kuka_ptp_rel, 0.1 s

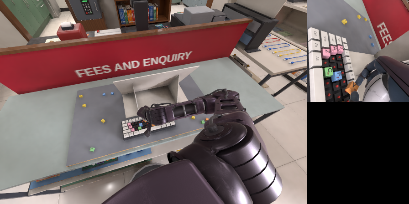R joints 29 59 -66 136 12 -75 51, 372 -163 72, 7 -20 -98, 94 35 -1, 7, tips 14 23 91, 16 47 92, 6 38 54, -8 35 48, -18 35 43. Torso joints 664. Base. Head -34 54. Camera 111 -43 626, 49 -32 -81, -55 -83 0

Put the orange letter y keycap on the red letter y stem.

PTP_REL {A1 0.72, A2 -0.11, A3 0.22, A4 0.06, A5 1.42, A6 0.85, A7 -0.94}
GRIP(0.0)
